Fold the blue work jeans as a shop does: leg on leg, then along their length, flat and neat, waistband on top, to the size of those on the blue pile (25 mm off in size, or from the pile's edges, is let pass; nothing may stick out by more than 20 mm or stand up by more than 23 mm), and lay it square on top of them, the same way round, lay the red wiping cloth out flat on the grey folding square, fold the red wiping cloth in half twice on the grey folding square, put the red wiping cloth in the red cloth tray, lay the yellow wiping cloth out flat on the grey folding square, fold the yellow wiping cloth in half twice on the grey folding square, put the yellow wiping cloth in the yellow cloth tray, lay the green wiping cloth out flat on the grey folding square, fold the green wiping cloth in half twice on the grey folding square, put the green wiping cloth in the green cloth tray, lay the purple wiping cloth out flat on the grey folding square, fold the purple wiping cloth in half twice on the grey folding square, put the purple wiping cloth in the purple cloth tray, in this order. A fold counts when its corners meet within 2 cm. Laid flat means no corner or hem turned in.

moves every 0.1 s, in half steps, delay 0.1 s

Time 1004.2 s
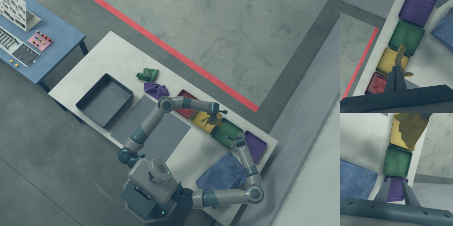C570 R647982374519593532549463579041e645908269 L605982421517598512498512401003e508902412

L483516584507478501500
L484518591510476501500e513524501
L483518596510474501500
L483516596513474501500
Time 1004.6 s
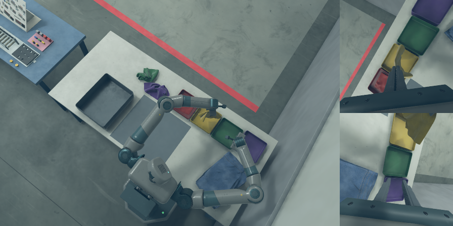C570 R647982374519593532549463579041e645908269 L603985434515597517510516402003e508905413

L484514594510474501500
L483512590510476501500
L484510583508478500500
L486508571508482500500
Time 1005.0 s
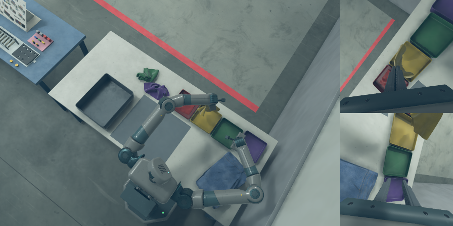C570 R647982374519593532549463579041e645908269 L601988449511596524523521405003e510909413

L488506554507486501500
L490504537506490500500
L494502522
hold
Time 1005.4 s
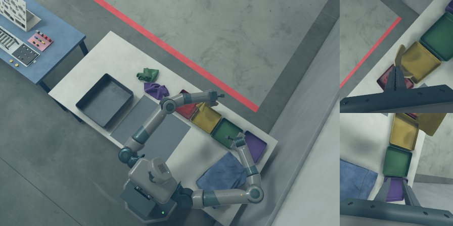C570 R647982374519593532549463579041e645908269 L600989458509596528530524408003e512913413

hold
hold
hold
hold
